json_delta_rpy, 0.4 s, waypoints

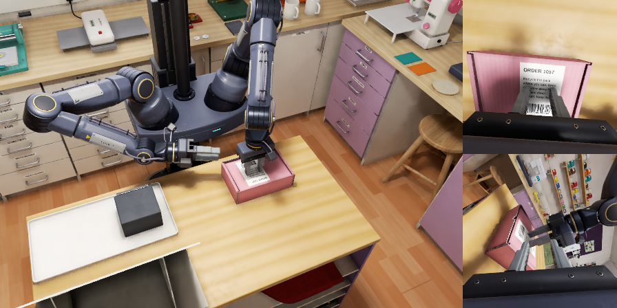R 402 -36 130, 34 94 -10, 32 -1 95, 38. L 469 72 78, 1 0 -100, -1 -100 0, 34. Base. Camera 1211 -355 1051, -62 29 -73, 40 92 2

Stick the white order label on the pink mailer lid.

{"right": {"position": {"x": -3.2, "y": -66.0, "z": 30.5}, "rotation": {"roll": -0.1, "pitch": -0.3, "yaw": 0.5}, "grip": 0.57}, "left": {"position": {"x": -40.7, "y": 1.6, "z": 0.5}, "rotation": {"roll": 0.3, "pitch": 0.4, "yaw": 0.0}}}
